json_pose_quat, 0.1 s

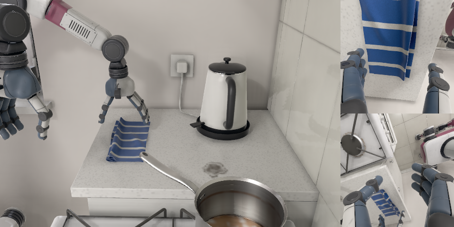R 508 -174 1083, 0 0 -100, -96 27 0, 60, tips 0 -40 145, 23 38 147, 0 38 147, -23 38 147. L 668 161 956, 5 0 -100, -100 0 -5, 126, tips 0 76 145, 23 -74 147, 0 -74 147, -23 -74 146. Camera 843 -807 1416, -2 91 -41, 100 2 0
{"right": {"position": [0.508, -0.174, 1.083], "rotation": [0.001, -0.604, 0.797, -0.002], "gripper": 0.060, "thumb": [0.000, -0.040, 0.145], "index": [0.023, 0.038, 0.147], "middle": [0.000, 0.038, 0.147], "ring": [-0.023, 0.038, 0.147]}, "left": {"position": [0.668, 0.161, 0.956], "rotation": [0.016, -0.708, 0.706, -0.019], "gripper": 0.126, "thumb": [0.000, 0.076, 0.145], "index": [0.023, -0.074, 0.147], "middle": [0.000, -0.074, 0.147], "ring": [-0.023, -0.074, 0.146]}}

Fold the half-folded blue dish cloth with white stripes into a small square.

{"right": {"thumb": [0.000, -0.039, 0.145], "index": [0.023, 0.038, 0.146], "ring": [-0.023, 0.038, 0.146]}, "left": {"position": [0.667, 0.160, 0.956], "rotation": [0.017, -0.707, 0.707, -0.019], "gripper": 0.121, "thumb": [0.000, 0.068, 0.145], "index": [0.023, -0.066, 0.147], "middle": [0.000, -0.066, 0.147], "ring": [-0.023, -0.066, 0.146]}}
